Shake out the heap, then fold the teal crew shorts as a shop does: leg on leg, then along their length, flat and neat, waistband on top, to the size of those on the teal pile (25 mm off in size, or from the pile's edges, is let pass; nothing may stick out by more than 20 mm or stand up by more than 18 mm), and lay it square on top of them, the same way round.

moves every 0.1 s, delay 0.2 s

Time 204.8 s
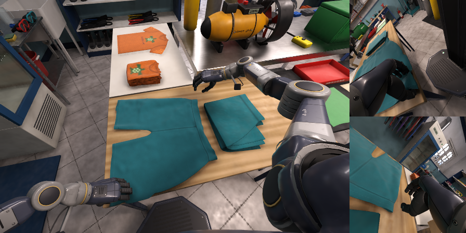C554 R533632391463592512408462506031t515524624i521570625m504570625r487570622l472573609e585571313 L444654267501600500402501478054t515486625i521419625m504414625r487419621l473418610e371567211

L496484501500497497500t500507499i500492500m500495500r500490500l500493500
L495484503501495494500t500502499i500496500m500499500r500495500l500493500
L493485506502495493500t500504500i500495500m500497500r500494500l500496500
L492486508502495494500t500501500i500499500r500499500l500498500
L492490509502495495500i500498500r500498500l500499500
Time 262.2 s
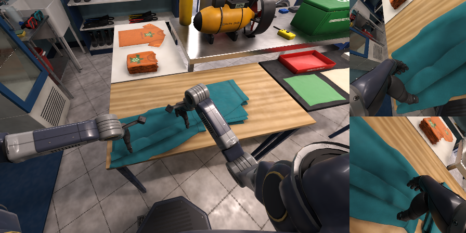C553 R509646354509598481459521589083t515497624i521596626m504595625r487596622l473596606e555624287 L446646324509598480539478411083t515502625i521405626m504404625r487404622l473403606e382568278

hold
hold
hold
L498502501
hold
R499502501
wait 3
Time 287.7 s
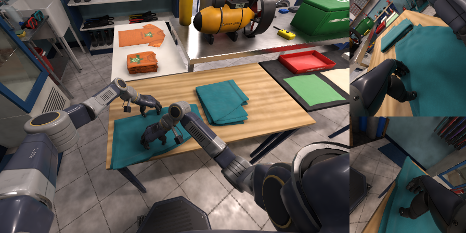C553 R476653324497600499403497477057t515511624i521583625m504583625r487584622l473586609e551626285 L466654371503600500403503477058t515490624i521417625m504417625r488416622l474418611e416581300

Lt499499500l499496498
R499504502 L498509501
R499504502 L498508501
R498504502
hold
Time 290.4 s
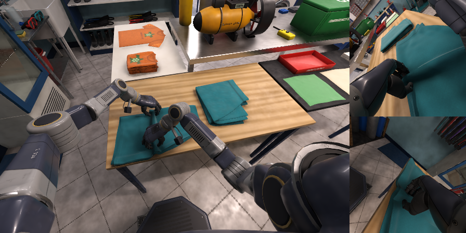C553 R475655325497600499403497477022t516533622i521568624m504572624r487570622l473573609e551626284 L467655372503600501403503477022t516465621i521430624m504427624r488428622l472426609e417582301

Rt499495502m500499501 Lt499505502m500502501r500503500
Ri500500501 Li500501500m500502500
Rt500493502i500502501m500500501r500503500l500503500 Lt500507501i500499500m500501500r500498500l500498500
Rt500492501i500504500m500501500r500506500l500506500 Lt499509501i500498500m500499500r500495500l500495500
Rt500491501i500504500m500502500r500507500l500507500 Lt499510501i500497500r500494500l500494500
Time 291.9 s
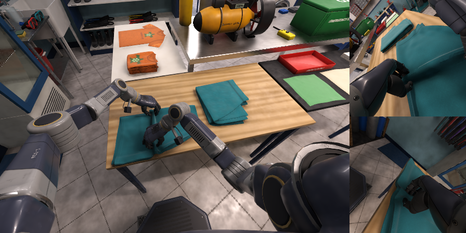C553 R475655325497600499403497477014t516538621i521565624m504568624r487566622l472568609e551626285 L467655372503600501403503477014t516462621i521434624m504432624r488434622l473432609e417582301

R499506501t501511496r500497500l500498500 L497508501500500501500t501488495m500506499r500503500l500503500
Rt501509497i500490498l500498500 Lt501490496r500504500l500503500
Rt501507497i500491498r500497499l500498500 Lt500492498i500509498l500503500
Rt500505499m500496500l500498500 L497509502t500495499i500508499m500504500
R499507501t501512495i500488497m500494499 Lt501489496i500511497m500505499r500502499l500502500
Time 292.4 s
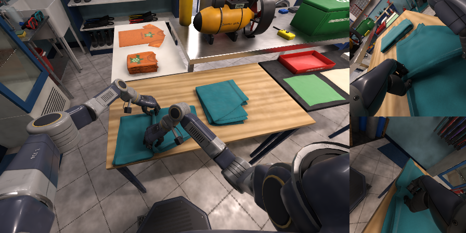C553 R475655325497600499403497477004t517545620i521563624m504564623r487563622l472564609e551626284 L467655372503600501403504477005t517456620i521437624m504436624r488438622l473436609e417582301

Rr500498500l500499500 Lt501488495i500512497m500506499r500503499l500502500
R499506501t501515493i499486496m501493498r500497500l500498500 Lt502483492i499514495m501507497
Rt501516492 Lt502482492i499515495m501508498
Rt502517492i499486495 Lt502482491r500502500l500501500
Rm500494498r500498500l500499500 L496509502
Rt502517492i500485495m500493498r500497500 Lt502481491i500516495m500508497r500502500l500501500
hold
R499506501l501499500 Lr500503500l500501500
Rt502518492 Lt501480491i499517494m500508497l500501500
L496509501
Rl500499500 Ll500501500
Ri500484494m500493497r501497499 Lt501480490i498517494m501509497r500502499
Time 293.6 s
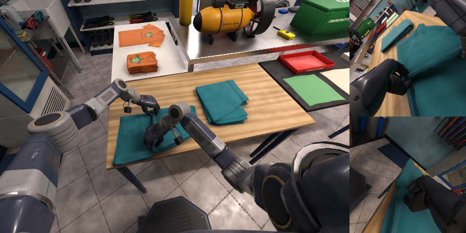C553 R475655325497600499403497477002t517544620i521562625m504561624r487560623l473560609e551626285 L467655372504600501403504477003t517456621i522439625m504438625r488442622l473441609e417582301

R499506501t502518491m500492497 Ll500501500
hold
Rr500497499
hold
R500504501 L496507502
R500500501 L496503502i499518494
R500494501500500500500 L496498501r500502500
R499488501 L496491501500500499500t501479490l500501500
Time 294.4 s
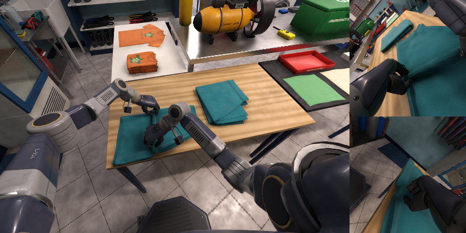C553 R475655325497600499403497477002t517545621i521562625m504561624r487559623l473559609e551626285 L467655372503600501403504477003t517456621i521438625m504439625r488443622l473442609e417582301

R499483500t501519491l500499500 L496484502i499518493m500509496
R499481500499501500500 L497481502500500499500r500502499
R500481501 L497481502500500499500r500502499l500501500
R500481501i499483494 L497482502500500499500t502478489
R500481501 L497482502500500499500
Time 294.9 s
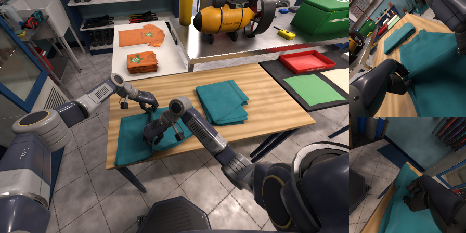C553 R476646324496600499403496477002t517545621i521562625m504561625r487559622l473558609e551625286 L466647371505600501403505478002t517456622i521439626m504440625r487444622l473443609e412579299

R500483501 L497483501e493485502
R499486501500500501500r500497499 L497486502500500499500
R499489501m501492497 L498490502500500498500
R499493501 L498494502
R499498501499501500500
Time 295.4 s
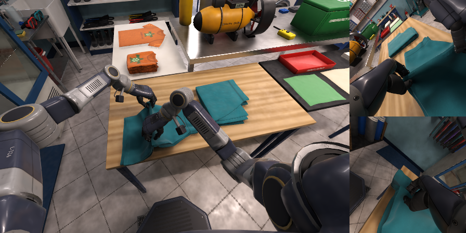C553 R477636324496600499403496477002t517544621i521562625m504560625r487559622l473558609e551623291 L465637371506600501403506478002t517456622i521439626m504440625r487444622l473444609e408573299

Rt501520490
L499502502
hold
R498499501 L499499502r500502500
R499495501 L498494502
R499489501 L498488501500500499500
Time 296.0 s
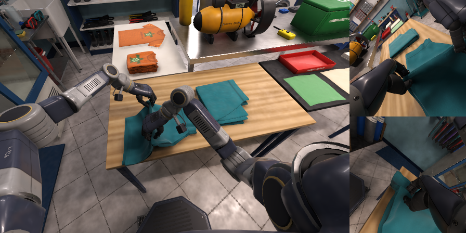C553 R477634324495600498402495478002t517544621i521562625m504560625r487558622l473558609e551622292 L465635371507600501403507478002t517456622i521439626m504440625r487444622l473444609e407573299

R499484501 L498484501500501498500
R499480501 L498480502501501498500
R500477501 L498477502501500497500e494485500
R500476501 L498476502500500497500
R499476501 L498475502500500498500
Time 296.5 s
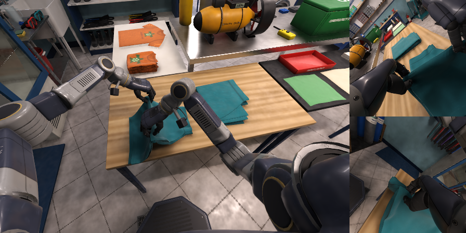C553 R477625324495600499403495478002t517544621i521562625m505560625r487558622l473558609e550620296 L465626371510600502403510479002t518456622i521439626m504440625r487445622l473444609e405570298

R499476501 L498475502501500498500t501478489
R499476500500500500500 L498476502501501497500
R499476501 L498476502500501497500
R498476501e505487515 L498475502500500497500e497484500
R498476501e510484517 L498475502501500497500e497483499
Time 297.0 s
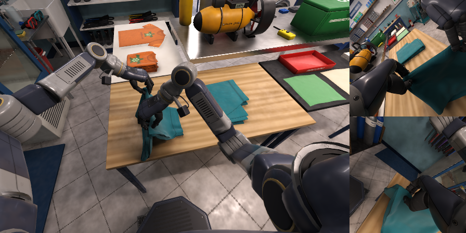C553 R477611324495600499403495478002t517544621i521562625m505560625r487558622l473558609e548614304 L465612371514599503403515480002t518456622i521439626m504440625r487445622l473444609e402564297

R499475501e512481517 L498475502501500497500
R499475501l500499500e512480516 L498475502
R499476500e513479516 L498476501500500498500
R498476500e513478515 L498476502500500497500
R498475501500501500500e510478513 L497475502500500497500
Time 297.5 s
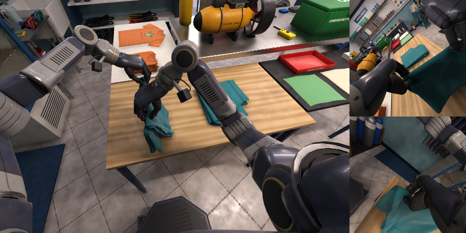C553 R477597325495600499403495478002t517544621i521562625m505560625r487558622l472558609e550603314 L465597371519598504404519480002t518456622i521439626m504440625r487445622l473444609e400557297

R498475501e509479511 L497475502500500497500
R499477501e511479510 L498478502500499497500
R499481501e511482508 L499482502501500498500
R499486501e508488504 L498486502501500498500
R498492501 L498491502
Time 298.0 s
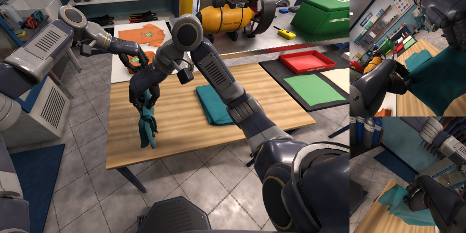C553 R477583325495600499402495479002t517544621i521562625m505560625r487558622l472557609e553589323 L465583371524597505405524480002t518456622i521439626m504440625r487445622l473444609e400552296

R498497501
hold
hold
hold
hold
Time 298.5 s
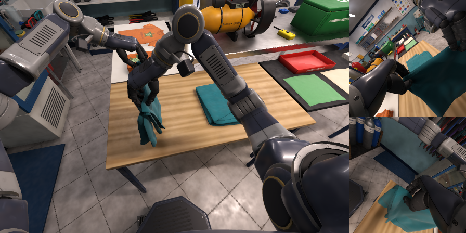C553 R477580325495600499402495479002t517544621i521562625m505560625r487558622l472557609e553585325 L465580371525597506405525480002t518456622i521439626m504440625r487445622l473444609e400551296

hold
hold
hold
hold
hold
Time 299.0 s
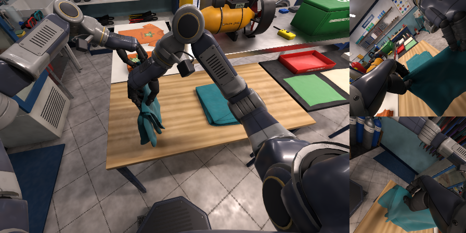C553 R477580325495600499402495479002t517544621i521562625m505560625r487558622l472557609e553585325 L465580371525597506405525480002t518456622i521439626m504440625r487445622l473444609e400551296

hold
Li499519493
hold
hold
hold
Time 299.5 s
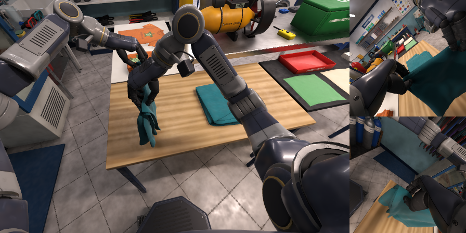C553 R477580325495600499402495479002t517544621i521562625m505560625r487558622l472557609e553585325 L465580371525597506405525480002t518456622i522439626m504440625r487445622l473444609e400551296

hold
hold
hold
hold
hold
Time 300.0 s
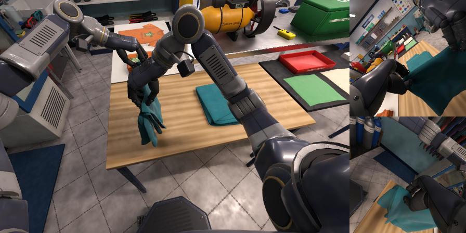C553 R477580325495600499402495479002t517544621i521562625m505560625r487558622l472557609e553585325 L465580371525597506405525480002t518456622i522439626m504440625r487445622l473444609e400551296

hold
hold
hold
hold
hold
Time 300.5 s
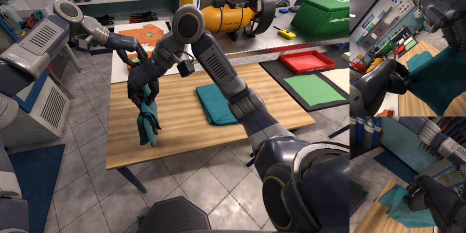C553 R477580325495600499402495479002t517544621i521562625m505560625r487558622l472557609e553585325 L465580371525597506405525480002t518456622i522439626m504440625r487445622l473444609e400551296

hold
hold
hold
hold
hold
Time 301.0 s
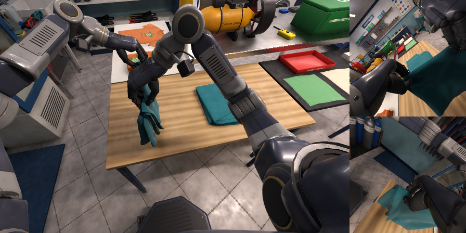C553 R477580325495600499402495479002t517544621i521562625m505560625r487558622l472557609e553585325 L465580371525597506405525480002t518456622i522439626m504440625r487445622l473444609e400551296

hold
hold
hold
hold
hold
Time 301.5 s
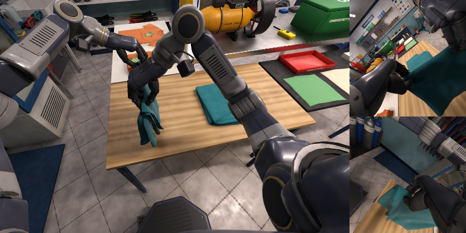C553 R477580325495600499402495479002t517544621i521562625m505560625r487558622l472557609e553585325 L465580371525597506405525480002t518456622i522439626m504440625r487445622l473444609e400551296

hold
hold
hold
hold
hold
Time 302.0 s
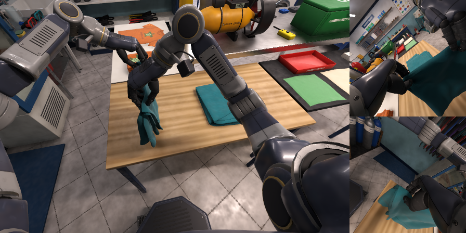C553 R477580325495600499402495479002t517544621i521562625m505560625r487558622l472557609e553585325 L465580371525597506405525480002t518456622i522439626m504440625r487445622l473444609e400551296

hold
hold
hold
hold
hold
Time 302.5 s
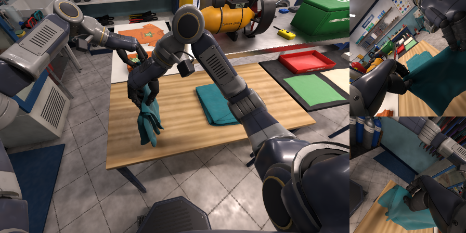C553 R477580325495600499402495479002t517544621i521562625m505560625r487558622l472557609e553585325 L465580371525597506405525480002t518456622i522439626m504440625r487445622l473444609e400551296

R504499501e516498499 L504500502
R511498502500499500500e525495498 L511498503500500499500
R519497503e528497496 L517497503500499498500
R524495504499499501500e531496494 L522496504
R527495504e534495492 L525496504501499498500
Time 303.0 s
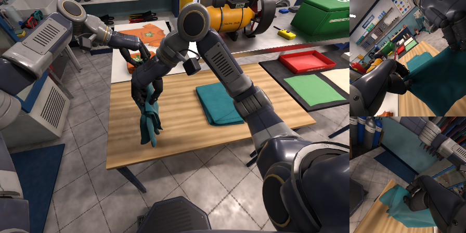C553 R481579325495600499403495478002t517544621i521562625m505560625r487558622l472557609e557584325 L469579371526596506406526480002t518456622i522439626m504440625r487445622l473444609e401550297

R529494504500499500500e538493490 L526495504501499497500
R530494504500499500500e538493488 L527495503500499497500
R530494504499499500500e539493485 L527494504501498497500
R530494504499499500500e536492484 L527495504501498497500
R529494504499498500500e536492482 L527495504501499497500
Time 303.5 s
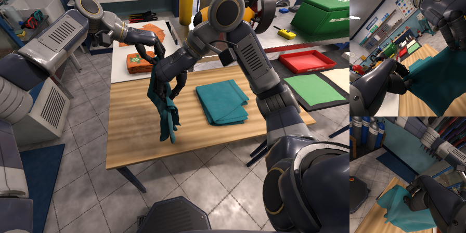C553 R496576326494600499403494477002t517544621i521562625m505560625r487558622l472557609e573579321 L482576372529595507407530478002t518456622i522439626m504440625r487445622l473444609e406549300

R529494504e536493480 L526495504501499497500
R530495504500499500500e535491478 L526494504
R528495504500499500500e533491477 L525495504500499498500
R525495504499499501500e530491477 L523496503501498497500
R519496503e524491480 L517497503
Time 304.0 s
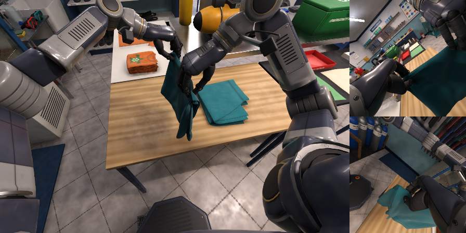C553 R515572328493600499404493474002t517545621i521562625m505560625r487558622l472557609e589573314 L499572374533594509409534476002t518456622i522439626m504440625r487445622l473444609e414548303

R513497503e516496485 L512498503
R506499502e512501488 L505500502500500499500
Re507503492
hold
hold
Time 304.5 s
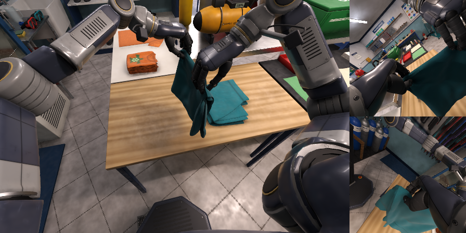C553 R523570329492600498404492473002t517545621i521562625m505560625r487558622l472557609e597568308 L507570374536593510410537475002t518456622i522439626m504440625r487445622l473444609e419548305

hold
B501498500
B502493500
B505486500
B508478500
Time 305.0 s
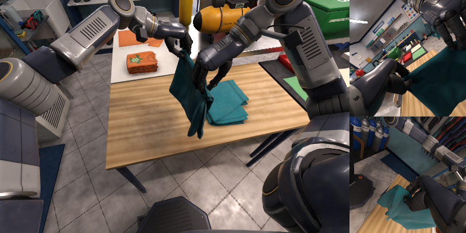C553 R523570329492600498404492473002t517545621i521562625m505560625r487558622l472557609e597568308 L507570374536593510410537475002t518456622i522439626m504440625r487445622l473444609e419548305

B510470500
B512463499
L499501502 B514457499
B516452499
B518449500
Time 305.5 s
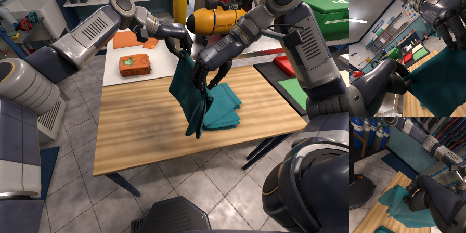C553 R523570330492600498404492473002t517545621i521562625m505560625r487558622l472557609e594568308 L507570375536593510410537476002t518456622i522439626m504440625r487445622l473444609e416548305

B519446500
B520442499
B520439499
B520438499
B520438499
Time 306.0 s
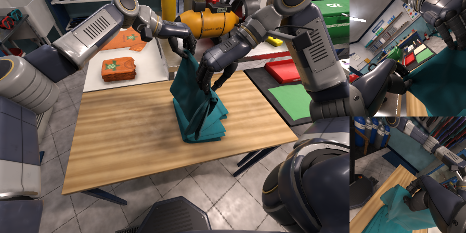C554 R527570327493600497404492474002t517545621i521562625m505560625r487558622l472557609e604569303 L511571373536593509411538475002t518456622i522439626m504440625r487445622l473444609e425546302

B520440499
B520442500
B519445500
B518448499
B516453499
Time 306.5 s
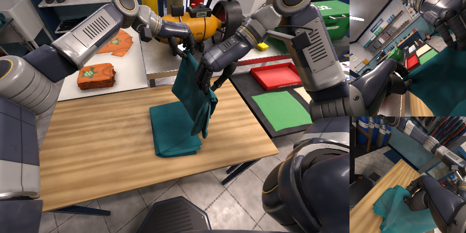C554 R526570327492600497404492473002t517545621i521562625m505560625r487558622l472557609e599569301 L511571372536593509411537475002t518456622i522439626m504440625r487445622l473444609e420546300

B514458500
B512464500
B510471500
B507478499
B505486499
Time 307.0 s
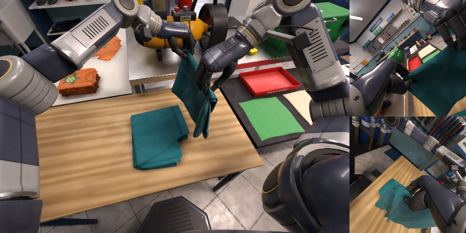C554 R526570327492600497404492474002t517545621i521562625m505560625r487558622l472557609e600569302 L510571372536593509410537475002t518456622i522439626m504440625r487445622l473444609e421546301

B502493500
hold
hold
hold
hold
